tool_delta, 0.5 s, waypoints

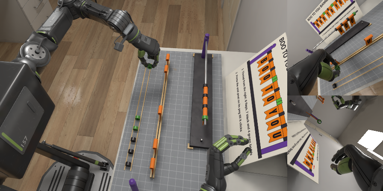R 219 606 257, 91 -12 40, -42 -27 87, 6, tips 15 36 124, 21 58 125, 4 58 125, -13 58 122, -28 60 109. L -25 715 672, 0 100 0, -99 0 16, 6, tips 16 -31 124, 16 -59 126, 7 -45 63, -10 -43 56, -22 -42 51. Base. Camera 844, -6 81 59, 100 7 0

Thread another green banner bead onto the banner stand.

R500500500500500500501i500499500m500500500r500500500l500500500 L590448495500500500494t500489497i502512496m500500500r500501500l500500500 B500500500
